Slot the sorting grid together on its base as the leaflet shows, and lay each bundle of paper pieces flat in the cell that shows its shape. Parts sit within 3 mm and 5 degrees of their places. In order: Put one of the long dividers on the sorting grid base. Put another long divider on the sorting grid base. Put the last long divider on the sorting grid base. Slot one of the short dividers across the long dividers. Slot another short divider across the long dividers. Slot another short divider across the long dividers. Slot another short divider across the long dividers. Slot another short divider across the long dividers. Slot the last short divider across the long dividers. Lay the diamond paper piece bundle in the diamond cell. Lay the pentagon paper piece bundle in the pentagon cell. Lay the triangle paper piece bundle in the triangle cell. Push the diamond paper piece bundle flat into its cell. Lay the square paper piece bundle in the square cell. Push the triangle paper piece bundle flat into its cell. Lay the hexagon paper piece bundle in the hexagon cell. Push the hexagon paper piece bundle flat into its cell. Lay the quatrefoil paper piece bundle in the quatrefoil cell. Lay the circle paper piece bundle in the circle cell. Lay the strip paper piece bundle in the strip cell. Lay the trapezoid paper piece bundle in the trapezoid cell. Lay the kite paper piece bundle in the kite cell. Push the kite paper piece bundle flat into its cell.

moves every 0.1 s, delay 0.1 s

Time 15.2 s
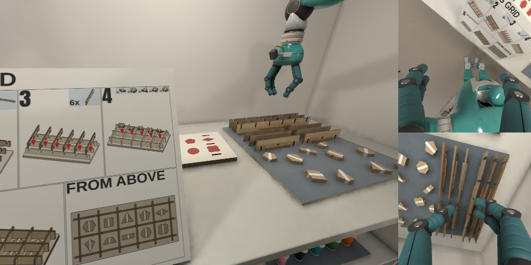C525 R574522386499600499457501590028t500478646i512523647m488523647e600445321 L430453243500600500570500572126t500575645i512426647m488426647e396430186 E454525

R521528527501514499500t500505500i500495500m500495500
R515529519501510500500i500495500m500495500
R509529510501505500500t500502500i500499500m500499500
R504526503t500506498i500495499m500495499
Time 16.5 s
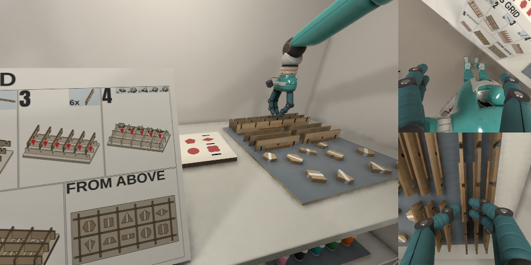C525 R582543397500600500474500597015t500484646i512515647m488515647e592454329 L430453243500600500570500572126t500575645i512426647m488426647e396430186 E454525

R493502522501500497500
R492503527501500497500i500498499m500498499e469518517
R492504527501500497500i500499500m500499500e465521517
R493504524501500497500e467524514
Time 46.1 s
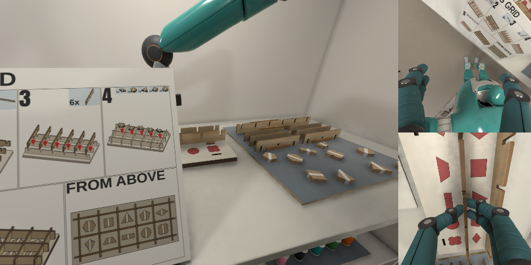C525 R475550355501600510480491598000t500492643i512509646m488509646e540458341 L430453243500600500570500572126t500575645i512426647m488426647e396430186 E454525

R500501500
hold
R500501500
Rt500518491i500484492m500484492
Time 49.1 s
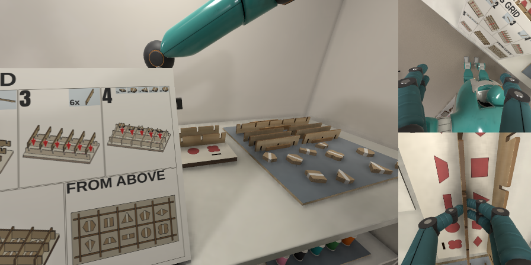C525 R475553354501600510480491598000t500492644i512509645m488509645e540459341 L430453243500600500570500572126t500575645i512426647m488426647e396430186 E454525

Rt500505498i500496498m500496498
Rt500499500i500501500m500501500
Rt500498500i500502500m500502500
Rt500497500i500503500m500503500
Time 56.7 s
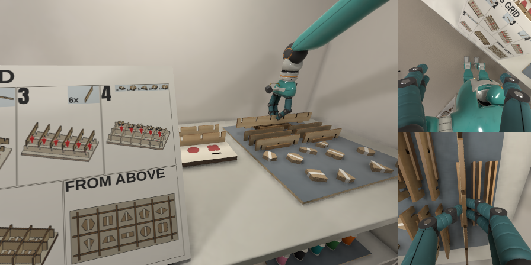C525 R582548394501600509473492596000t500490645i512507646m488507646e595453325 L431454239500600500569500572126t500575645i512426647m488426647e398431183 E454525

R492475496
R483475490
R470484483499501500500
R460495477
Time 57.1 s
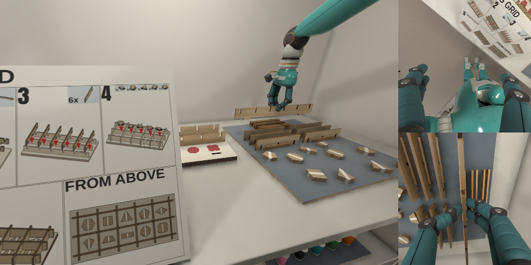C525 R577538391501600509474492596000t500490645i512507646m488507646e599450321 L431454239500600500569500572126t500575645i512426647m488426647e398431183 E454525

R454500475
R453500474500501500500
R453500473
R454500473
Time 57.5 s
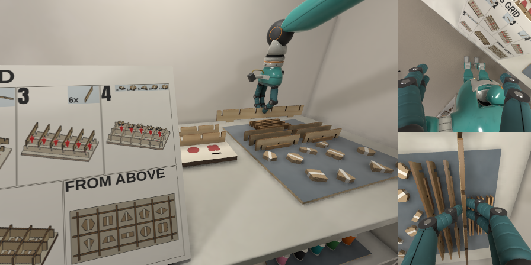C525 R555538378502600509475492596000t500490645i512507646m488507646e598448321 L431454239500600500569500572126t500575645i512426647m488426647e398431183 E454525

R455499474
R455498476500501500500
R456499475e482498511
R456500474
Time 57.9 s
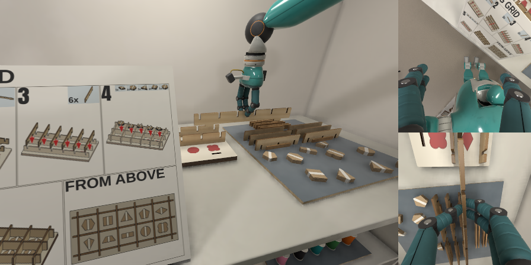C525 R536537367502600509476492597000t500490645i512507646m488507646e592449325 L431454239500600500569500572126t500575645i512426647m488426647e398431182 E454525

R455500475500501501500
R456502475
R455501475
R454502474
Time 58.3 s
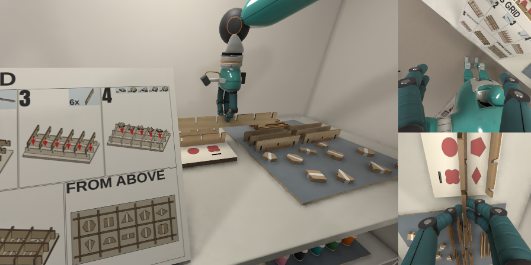C525 R518536360502600509477492597000t500490645i512507646m488507646e583448333 L430453243500600500570500572126t500575645i512426647m488426647e396430186 E454525

R453502474e461502513
R452500474500501500500e458501512
R452498474e457501509
R455502474499501500500e457505507
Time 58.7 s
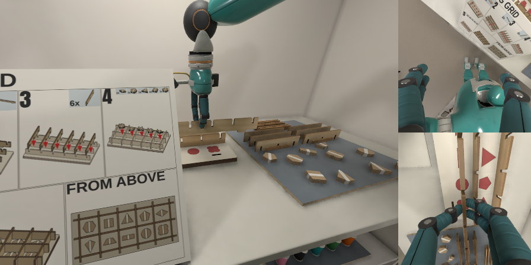C525 R497537349502600509478492597000t500490645i512507646m488507646e567449338 L430453243500600500570500572126t500575645i512426647m488426647e396429186 E454525

R458500478e461503504
R467509479e464507503
R478514486
R487514493
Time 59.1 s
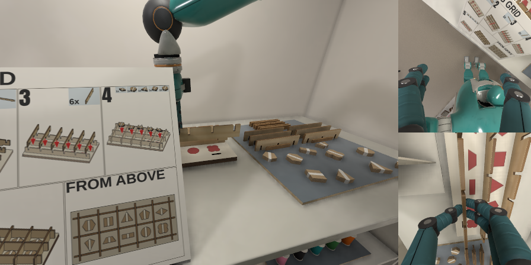C525 R481539339502600508479492597000t500490645i512507646m488507646e549451341 L429452243500600500570500572126t500575645i512426647m488426647e396430187 E454525

R496518497
R499516499
R499513500
R500511499
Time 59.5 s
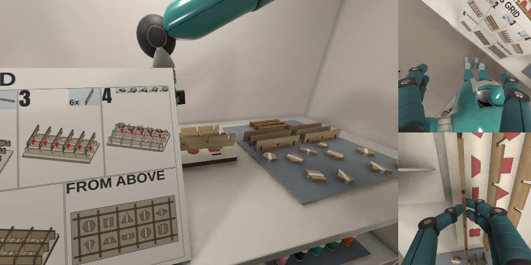C525 R479546338502600508479492597000t500490645i512507646m488507646e545455341 L430452243500600500570500572126t500575645i512426647m488426647e396430186 E454525

R500507499
hold
hold
hold
R500500500501500500500
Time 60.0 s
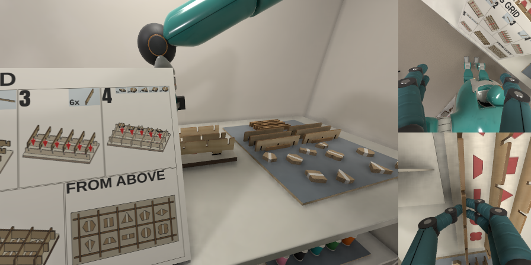C525 R479548338501600508479492597000t500490645i512507646m488507646e544457341 L430452243500600500570500572126t500575645i512426647m488426647e396430186 E454525

R499501500
R499502501501500499500
R499503501
R499503500501500500500
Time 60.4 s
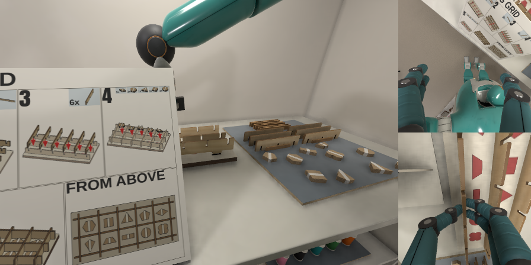C525 R478549338502599510479491597000t500490645i512507646m488507646e543457341 L430452243500600500570500572126t500575645i512426647m488426647e396430186 E454525

R499503500502500500500
hold
hold
hold
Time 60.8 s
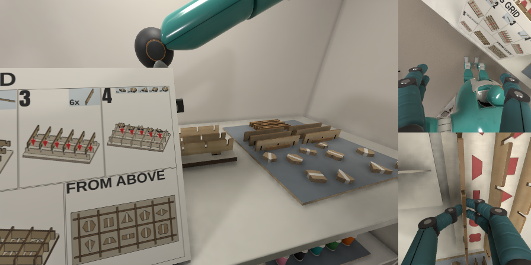C525 R478550338502599512479489597000t500490645i512507646m488507646e542457341 L430452243500600500570500572126t500575645i512426647m488426647e396430186 E454525

R501499500
R501500499
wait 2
R500501500
hold
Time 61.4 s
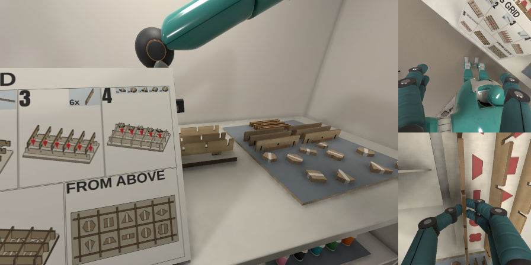C525 R478550338502599512479489597000t500490645i512507646m488507646e542457341 L430452243500600500570500572126t500575645i512426647m488426647e396430186 E454525

R500501500
R500501500
hold
R500501500
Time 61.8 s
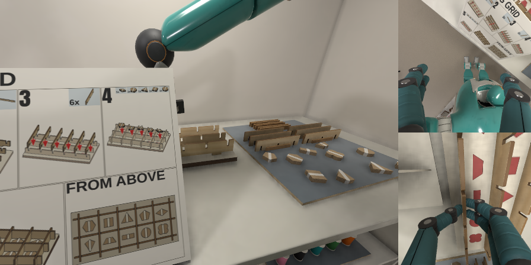C525 R478551338502599512479489597000t500490645i512507646m488507646e542458341 L430452243500600500570500572126t500575645i512426647m488426647e396430186 E454525

hold
hold
hold
R500501501
R500502501
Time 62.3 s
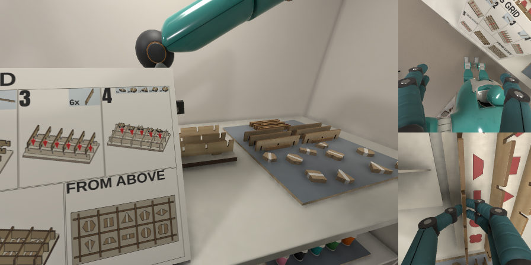C525 R478551338502599512479489597000t500490645i512507646m488507646e542458341 L430452243500600500570500572126t500575645i512426647m488426647e396430186 E454525

R500503500
R500503500
R501502500
R501502501
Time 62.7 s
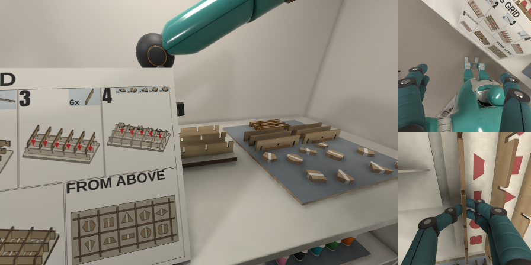C525 R478552338502599511479489597000t500490645i512507646m488507646e542459341 L430452243500600500570500572126t500575645i512426647m488426647e396430186 E454525

hold
R500501500
hold
hold
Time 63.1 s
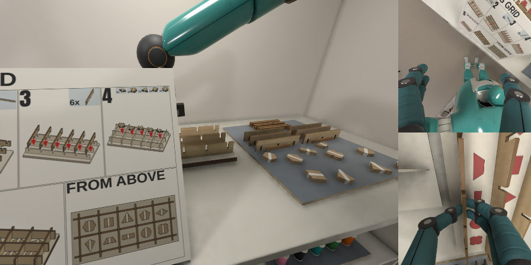C525 R478553338502599512479489597000t500490644i512507646m488507646e542459341 L430453243500600500570500572126t500575645i512426647m488426647e396430186 E454525

hold
R500500500t500517492i500486494m500487494
Rt500506498i500495498m500495498
Rt500499500i500501500m500501500
Rt500498500i500502500m500502500
Rt500497500i500503500m500503500
Rt500496500i500504500m500504500
Rt500495500i500506500m500506500
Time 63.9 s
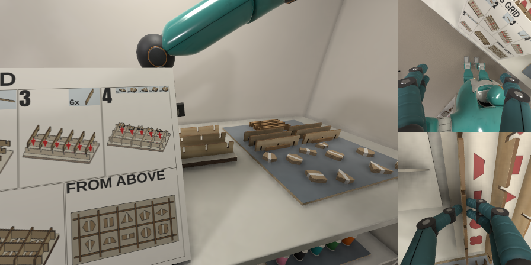C525 R478553338502599512479489597006t500487645i512510647m488510647e542459341 L430453243500600500570500572126t500575645i512426647m488426647e396430186 E454525

Rt500497500
Rt500499500
hold
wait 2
R500494500
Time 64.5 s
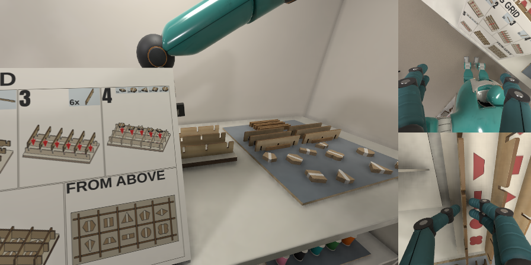C525 R478553338502599512479489597015t500483645i512515647m488515647e542459341 L430452243500600500570500572126t500575645i512426647m488426647e396430186 E454525

R500488500
R499482500
R501479500e504486499
R508478503
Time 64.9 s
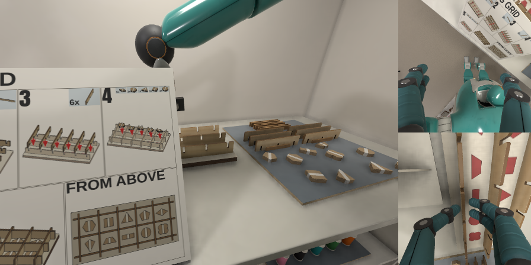C525 R478548338502599512479489597015t500483645i512516647m488515647e543457341 L430452243500600500570500572126t500575645i512426647m488426647e396430186 E454525

R517480508499500500500
R529488514
R539497520i500499500m500499500
R544501522499499500500
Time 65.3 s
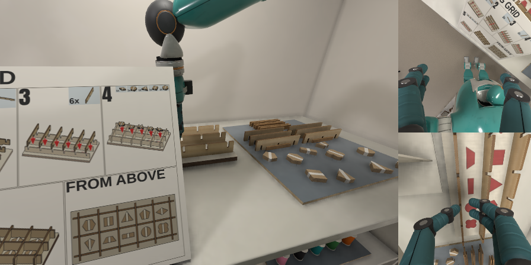C525 R486542338502599511478490597015t500483645i512516647m488515647e553453338 L431454239500600500569500572126t500575645i512426647m488426647e398431182 E454525

R546500522499499501500
R545499521499499501500e542493489
R545499521
R544500521500499500500t500501500
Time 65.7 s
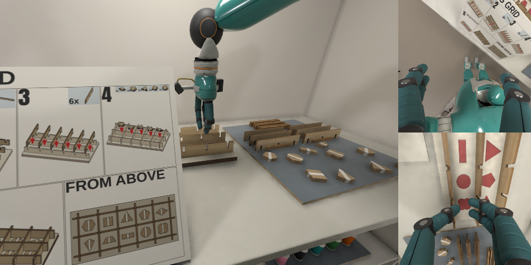C525 R508541349500600510477491597014t500483645i512515647m488515647e577450333 L431454239500600500569500572126t500575645i512426647m488426647e398431182 E454525

R545503520499499500500
R545500523499499501500
R546499523i500499500m500499500
R545499522500499500500
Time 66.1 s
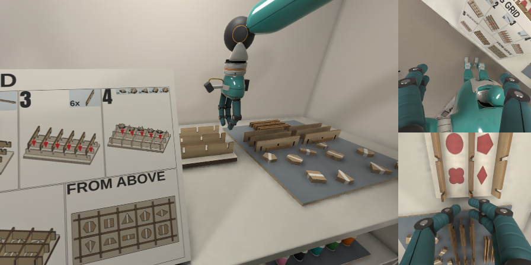C525 R527540362499600509476491597013t500484645i512515647m488515647e590448329 L430453243500600500570500572126t500575645i512426647m488426647e396430186 E454525

R543500521
R541501520499499501500
R538502518
R530507514m500501500
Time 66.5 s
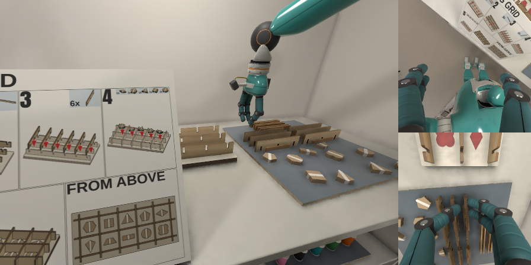C525 R543540370498600508475492596012t500484645i512514647m488514647e596447325 L430453243500600500570500572126t500575645i512426647m488426647e396430186 E454525

R521512509
R510515504
R503515501
R500513500
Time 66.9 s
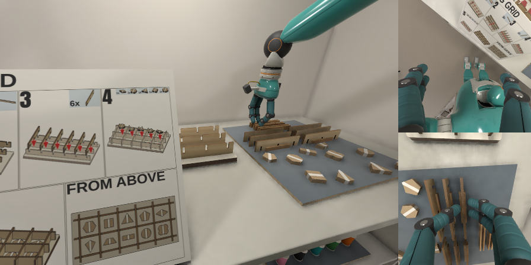C525 R553545374498600507475492596013t500484645i512514647m488514647e598447324 L430453243500600500570500572126t500575645i512426647m488426647e396430186 E454525

R500510500
R501506500
R500502500
hold
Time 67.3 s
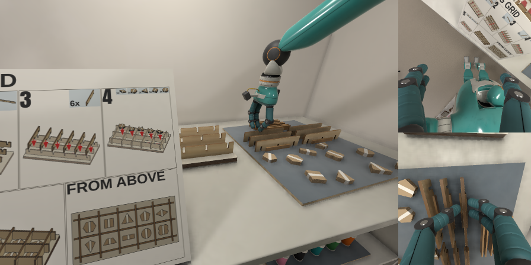C525 R553549374498600507475492596013t500484645i512514647m488515647e597449325 L430453243500600500570500572126t500575645i512426647m488426647e396430186 E454525

hold
R501503500
R501507500500499500500
R501509500
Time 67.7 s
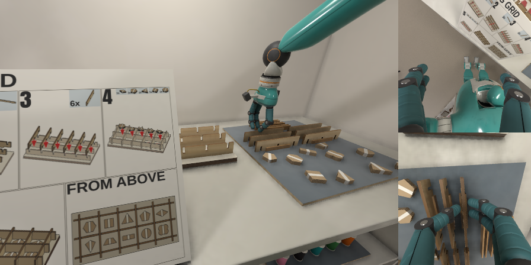C525 R553550374498600508475492596013t500484645i512514647m488515647e597449325 L430453243500600500570500572126t500575645i512426647m488426647e396430186 E454525

R500509500
R500507500
R500505500
R500504500
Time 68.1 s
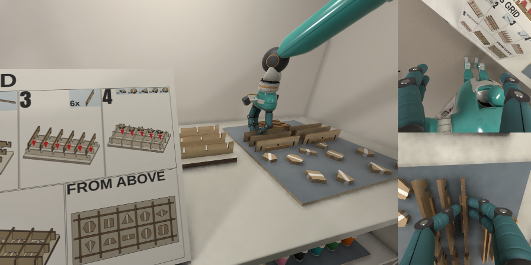C525 R553554374498600508474492596013t500484645i512514647m488515647e595450326 L430453243500600500570500572126t500575645i512426647m488426647e396430186 E454525

R500503500
R500502500
R500502500
hold
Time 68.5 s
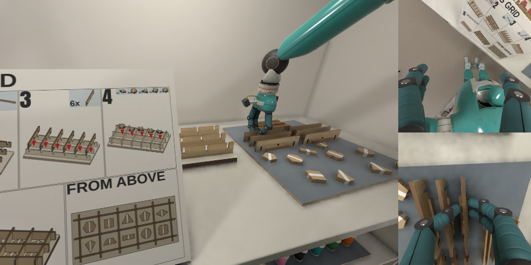C525 R553555374498600508474492596013t500484645i512514647m488515647e595450327 L430453243500600500570500572126t500575645i512426647m488426647e396430186 E454525

hold
Rt500503500i500495500m500496500
Rt500504500m500495500
Ri500494500m500495500
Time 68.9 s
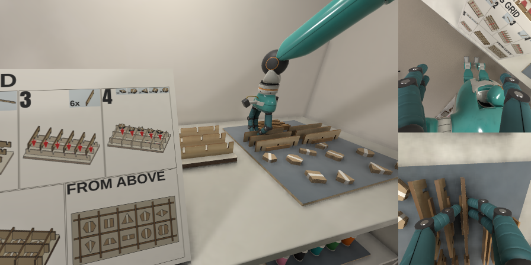C525 R553555374498600508474492596010t500486645i512512647m488513647e595451327 L430453243500600500570500572126t500575645i512426647m488426647e396430186 E454525

Rt500504501i500494500m500495500
Rt500504501i500494500m500495500
Rt500499500i500500499m500494500
Rt500509495i500492496m500494497
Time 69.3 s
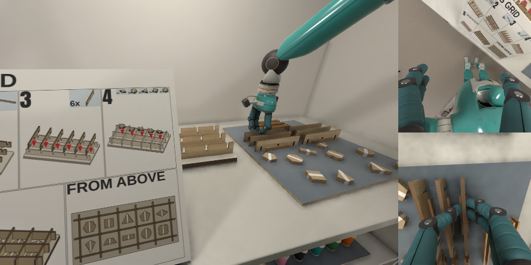C525 R553555374498600508474492596003t500488647i512508648m488508648e595451327 L430453243500600500570500572126t500575645i512426647m488426647e396430186 E454525

Rt500518490i500485492m500488493
Rt500525486i500481490m500484490
hold
hold
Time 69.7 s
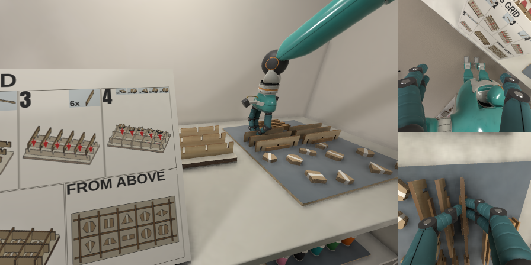C525 R553555374498600508474492596000t500490645i512507646m488507646e595451327 L430453243500600500570500572126t500575645i512426647m488426647e396430186 E454525

R500495500t500522488m500483492
R500489500
R500484499
R501480499
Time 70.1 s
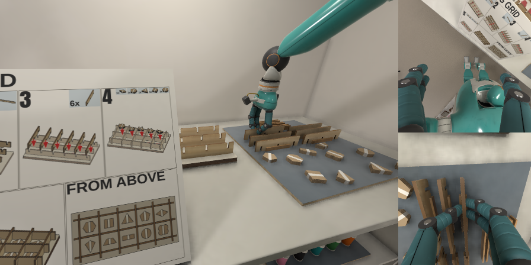C525 R553552374498600508474492596000t500490645i512507646m488507646e596450326 L430453243500600500570500572126t500575645i512426647m488426647e396430186 E454525

R500475500
R499472499
R495476497500495500500
R491482495500489500500
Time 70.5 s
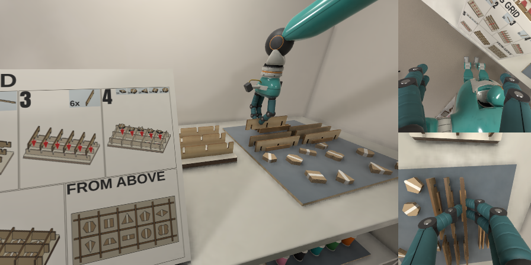C525 R553541373498600508473492596000t500490645i512507646m488507646e599447322 L430453243500600500570500572126t500575645i512426647m488426647e396430186 E454525

R488490494500485500500
R487497493500483500500
R486500493500482500500
R485500493500482500500
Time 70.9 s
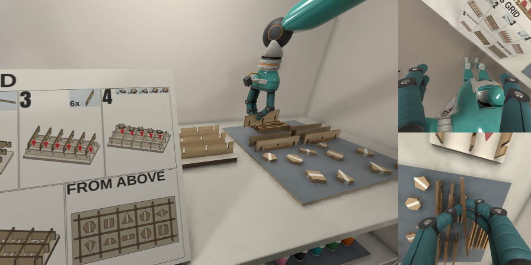C525 R548538371496600507452492587000t500490645i512507646m488507646e600446322 L430453243500600500570500572126t500575645i512426647m488426647e396430186 E454525

R485500493500482500500
R485500492500481500500
R486500492500481501500
R486499493500482501500
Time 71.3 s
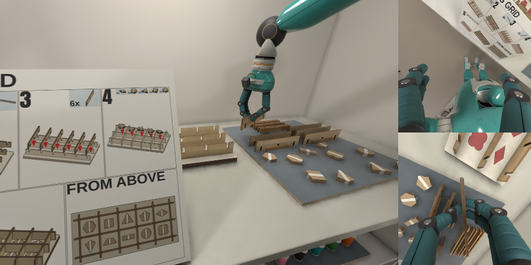C525 R541538367494600506429492570000t500490645i512507646m488507646e598446323 L430453243500600500570500572126t500575645i512426647m488426647e396430186 E454525

R485499493500482500500
R484499492500482500500
R485500492500482500500
R486500492500482500500
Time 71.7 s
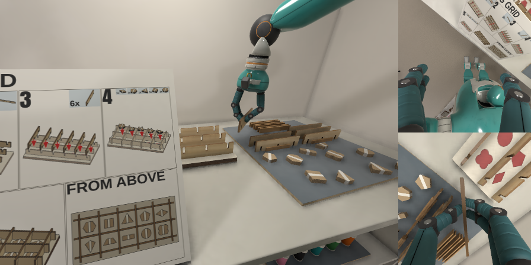C525 R535537364492600504413491548000t500490645i512507646m488507646e596447325 L430453243500600500570500572126t500575645i512426647m488426647e396430186 E454525

R486500493500482500500
R486500493500482501500e492498504
R486500492500481501500
R486499492500482500500
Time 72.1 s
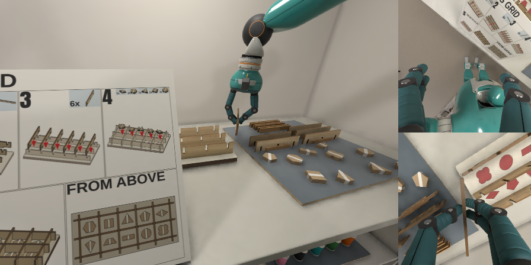C525 R529537361491600502403490523000t500490645i512507646m488507646e594447327 L430453243500600500570500572126t500575645i512426647m488426647e396430186 E454525

R486501492500482500500
R485500492500482500500
R487500492500483500500
R488500493500485500500
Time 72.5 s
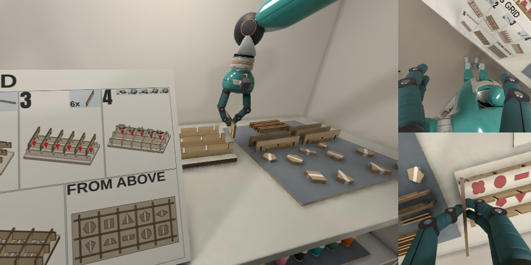C525 R522538357491600500401491495000t500490645i512507646m488507646e590448329 L430453243500600500570500572126t500575645i512426647m488426647e396430186 E454525

R491502495500489500500
R493505497500492500500
R497508499500495501500
R499509500
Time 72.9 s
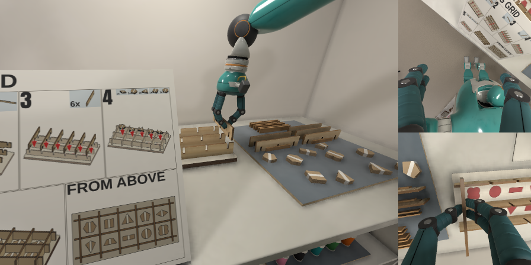C525 R519539355491600498403490480000t500490645i512507646m488507646e587449331 L430453243500600500570500572126t500575645i512426647m488426647e396430186 E454525

hold
hold
hold
R499502501500501498500
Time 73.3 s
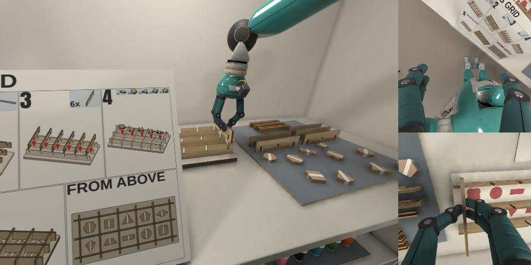C525 R519541355490599498403490479000t500490645i512507646m488507646e586449331 L430453243500600500570500572126t500575645i512426647m488426647e396430186 E454525

R498503501501502497500
R498504501
R499504500
R500504499500500499500
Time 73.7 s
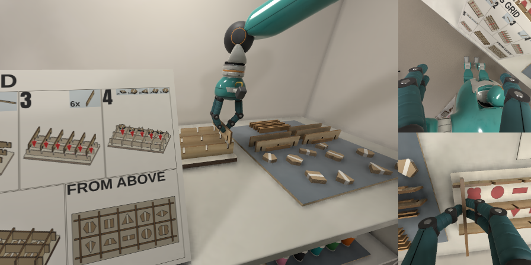C525 R518542356493600499402493481000t500490645i512507646m488507646e585450332 L430453243500600500570500572126t500575645i512426647m488426647e396430186 E454525

R500504499
R500505500
R501506500
R501506500
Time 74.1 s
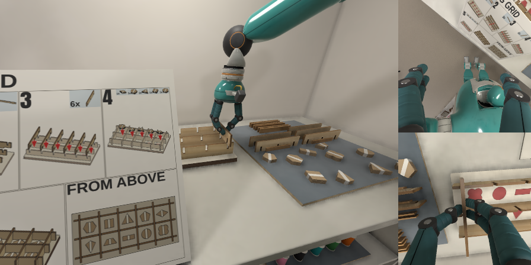C525 R518544355494600499402493481000t500490645i512507646m488507646e584451333 L430453243500600500570500572126t500575645i512426647m488426647e396430186 E454525

R501506500
R500505500
R500505500
R500504500
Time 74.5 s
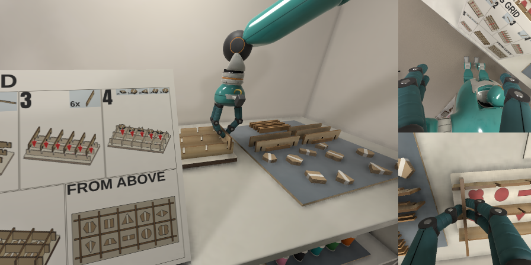C525 R518547355494600499402493481000t500490645i512507646m488507646e583452334 L430453243500600500570500572126t500575645i512426647m488426647e396430186 E454525

R499503500
R499503500e497498501
hold
R499502501
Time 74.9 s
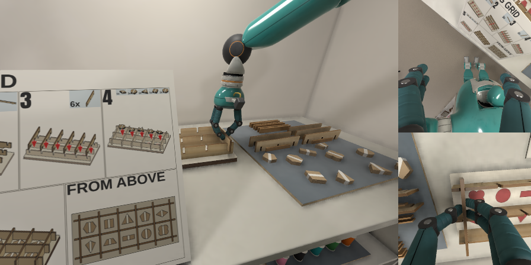C525 R518549355494600499402493481000t500490645i512507646m488507646e582452334 L430453243500600500570500572126t500575645i512426647m488426647e396430186 E454525

hold
R500502500
R500503500i500483492m500483491
hold
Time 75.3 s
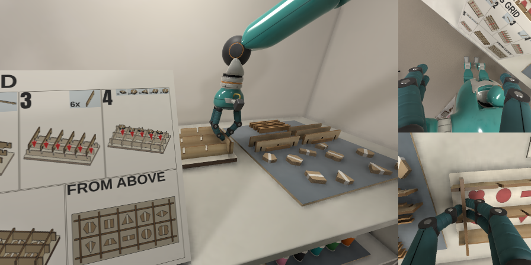C525 R518549355494600499402493481000t500490645i512507646m488507646e582452334 L430453243500600500570500572126t500575645i512426647m488426647e396430186 E454525

R500501500
R500501500
hold
hold
